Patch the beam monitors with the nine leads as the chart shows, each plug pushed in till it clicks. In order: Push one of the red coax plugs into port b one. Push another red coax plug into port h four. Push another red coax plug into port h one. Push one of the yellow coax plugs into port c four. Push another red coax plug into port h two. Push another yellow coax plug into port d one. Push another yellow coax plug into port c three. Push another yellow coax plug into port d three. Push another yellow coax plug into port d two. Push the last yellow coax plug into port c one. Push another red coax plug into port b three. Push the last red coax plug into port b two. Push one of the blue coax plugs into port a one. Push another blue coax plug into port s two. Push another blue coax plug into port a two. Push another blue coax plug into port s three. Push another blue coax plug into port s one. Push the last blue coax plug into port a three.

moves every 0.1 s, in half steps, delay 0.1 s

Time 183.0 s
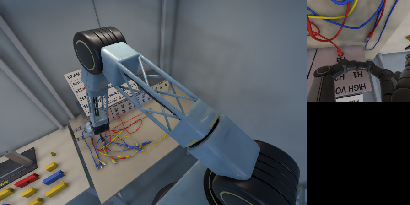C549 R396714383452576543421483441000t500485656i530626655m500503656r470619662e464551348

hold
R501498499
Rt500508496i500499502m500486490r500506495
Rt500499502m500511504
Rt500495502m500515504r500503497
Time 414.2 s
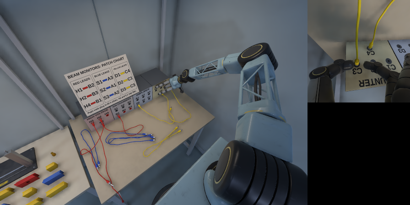C549 R536708484453577544421486440024t500475658i530625657m500522660r470622659e613579382

R539450406491494492500r500501499
R526468382484488482500
R508484376479482476500
R505496378474480472500
R509500391476480473500
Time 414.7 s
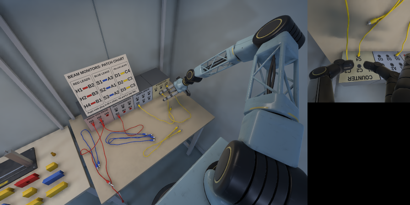C549 R541702458461587530426489434024t500475658i530625657m500522660r470625657e610551378

R505500407482484479500
R501502428487490485500
R500500449490494490500
R497502472494496494500
R499502487
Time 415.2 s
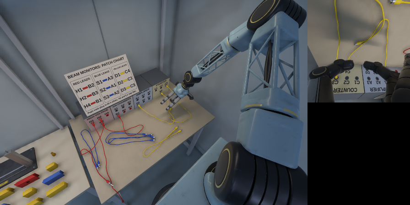C549 R543702441470594518430491429024t500475658i530625657m500522660r470625657e600540379

hold
hold
hold
hold
hold
R496504499500512500500
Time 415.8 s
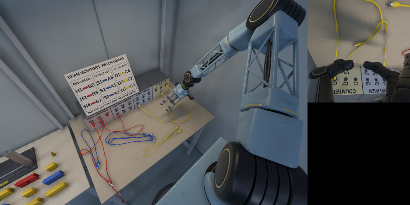C549 R542703441470594518430491429024t500475658i530625657m500522660r470625657e599540379

R490508496500526500500
R486510494500542500500
R487510493500554500500
R490510493500560500500
R489510494500562497500
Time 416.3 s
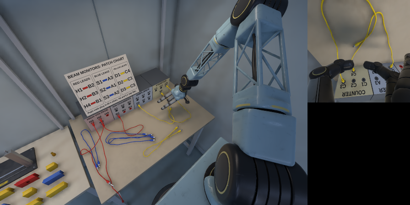C549 R540705439477594527409490459024t500475658i530625657m500522660r470625657e579534382

R487508496500562497500
R484510493500564497500e359490504
R487510493500566497500
R487512493500564497500
R484512496500558497500
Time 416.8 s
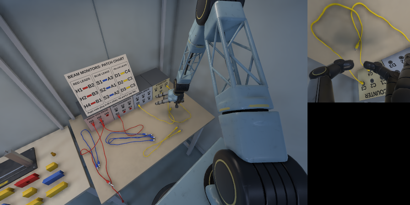C549 R538708438495594534401490514024t500475658i530625657m500523660r470625657e546532383

R486510494500546497500
R489508497500534497500
R494506497500520497500
hold
hold
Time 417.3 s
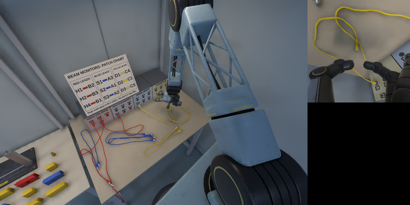C549 R535710437506594534408491539024t500475658i530625657m500523660r470625657e529534381

hold
hold
hold
hold
hold
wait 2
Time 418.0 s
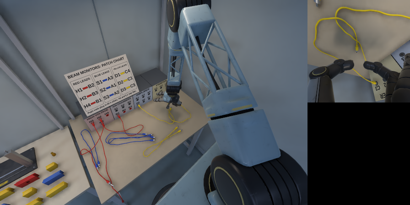C549 R535710437506594534408491539024t500475658i530625657m500523660r470625657e528534381

R503500500
R501500499
hold
hold
hold
R501516504506500500500
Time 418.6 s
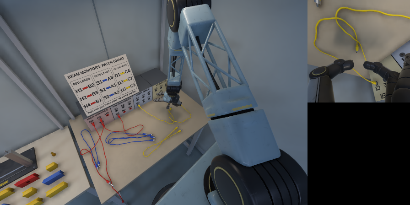C549 R535710437506594535408491539024t500475658i530625657m500523660r470625657e528534381

R503536508514502497500
R503564511528504494500e465574521
R499578513541504493500e441604523
R499584510541504493500e444620523
R500580508534502494500
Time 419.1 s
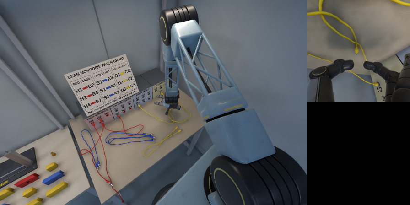C549 R536727441511581557409485539024t500475658i530625657m500523660r470625657e520553386

R501566507521502496500
R501548501511500497500
R500526500
hold
hold
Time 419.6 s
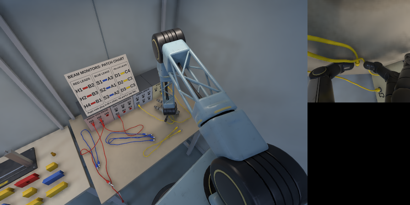C549 R536735441513577562409484538023t500476657i530625657m500523660r470625657e516567388

hold
Rt500499501
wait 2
Rt500501501m500498500
Rt500504500m500495500
hold
Rt500504500m500495500
Rm500495500
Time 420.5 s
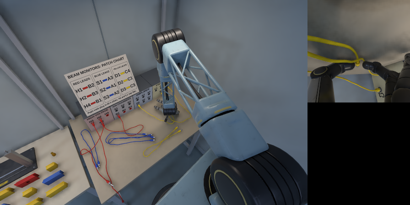C549 R536735441513577562409484538015t500479657i530625657m500518660r470625657e516567388

Rt500503500m500495500
Rt500503500m500495500
Rt500503500m500495500
Rt500504500m500495500
Rt500500499m500498499
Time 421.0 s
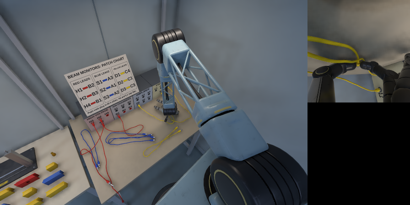C549 R536735441513577562409484538007t500482658i530625657m500512660r470625657e516567388

Rt500502498i500496503m500495496r500497503
Rt500504498i500493506m500492496r500495504
Rt500505498i500493506m500492496r500494505
Rt500506498i500493506m500491496r500494505
Ri500492506m500490495r500492506
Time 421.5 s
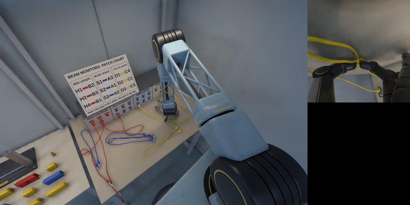C549 R536735441513577562409484538006t500482658i530617663m500512660r470619662e516567388

Rt500507497i500492506r500492506
Ri500493505m500489494r500492505
Rt500507496i500494504m500488493r500494504
Rt500508496i500496503m500487493r500495503
Rm500486492r500496503
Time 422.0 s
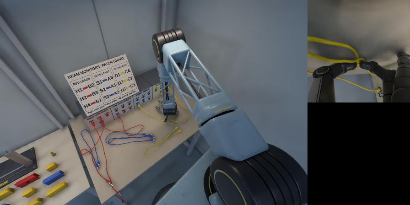C549 R536735441512577563409484538006t500482658i530612667m500512661r470608669e517567388

Rt500509495i500497502r500497501
Ri500499500m500485491r500499500
Rm500484491
Rt500510494i500497502m500483490
Ri500494504
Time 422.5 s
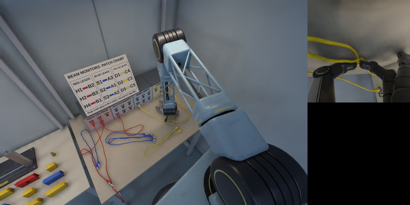C549 R536735441512577563409484538006t500482658i530612667m500512661r470606670e517567388

Rt500511494m500482489r500499501
hold
Rt500512493m500481488r500498502
hold
Rt500513492i500494504m500480486r500497502
hold
Rt500514492i500493504m500478486r500499500
Ri500494504m500478485r500499500
Rt500514491i500494504m500477484r500498501
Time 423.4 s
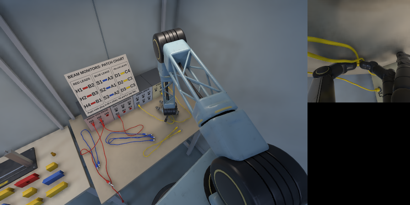C549 R536735441512577563409483538006t500483658i530610669m500512661r470601674e517567388

Rt500515491i500493504m500476484r500496502
hold
Rt500516490m500475483r500496502
Ri500492505m500474482r500497501
hold
Rt500516489i500492505r500497501
Ri500504498r500503499
Ri500514489r500515492
Ri500514489r500515491
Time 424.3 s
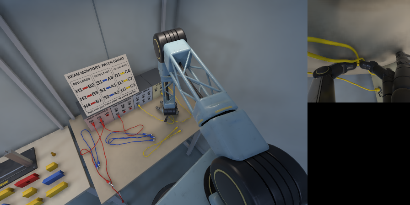C549 R536735441512577563409483538006t500483658i530614666m500512661r470600674e517567388

Rm500474481r500515491
Ri500506495r500514490
Ri500505495r500513490
Ri500506495r500511491
hold
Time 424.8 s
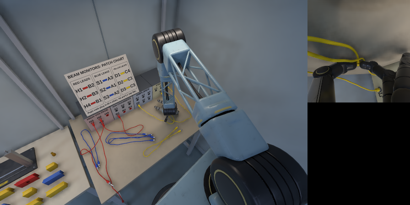C549 R536735441513577563409484538006t500483658i530622660m500512661r470624657e516567388

hold
hold
R500484500
R500466500
R499446501
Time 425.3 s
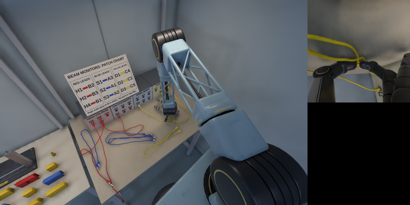C549 R536732441513577563409484538006t500483658i530624658m500512661r470626656e516564387

R500440500
R500446500e506448489
R503460500
R503478500
hold
